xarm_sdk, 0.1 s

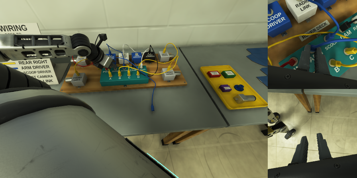R 362 -395 201, 17 26 -95, 84 -54 0, 21. L 388 382 85, 57 -5 -82, -9 -100 0, 11. Base. Head 35 53. Camera 100 42 450, 49 35 -80, 58 -82 0
right.set_servo_cartesian([362.2, -395.4, 201.1, -179.9, -17.7, 57.0])
right.set_gripper_position(162)
left.set_servo_cartesian([388.2, 382.1, 85.3, -179.9, -35.1, -5.2])
left.set_gripper_position(85)
base.move(0.0, 0.0, 0.0)
head.move(35.2, 53.3)

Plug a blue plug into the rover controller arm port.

right.set_servo_cartesian([362.8, -395.1, 201.0, -179.9, -17.7, 57.0])
left.set_servo_cartesian([388.2, 382.1, 72.4, -180.1, -34.7, -5.1])
left.set_gripper_position(4)
base.move(-0.2, 0.0, 0.0)
head.move(35.1, 53.3)
